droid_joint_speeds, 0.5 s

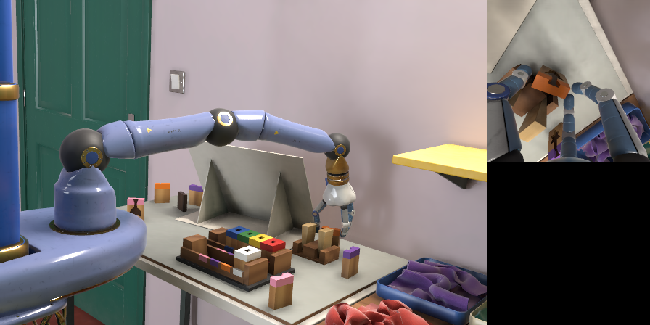R joints 17 76 -37 34 44 66 29, 696 -298 78, 21 -2 -98, 36 -93 10, 49, tips 0 -70 147, 11 7 147, -11 7 146. Torso joints 573. Base. Camera -635 -1109 574, 73 65 -20, 68 -74 6

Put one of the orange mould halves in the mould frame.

[0.00, 0.00, 0.00, 0.00, 0.00, 0.00, 0.00, 0.83, 0.000, 0.031, 0.005, -0.005, -0.005, -0.001, 0.006, -0.004, 0.000, 0.000, 0.000, 0.000, 0.000]
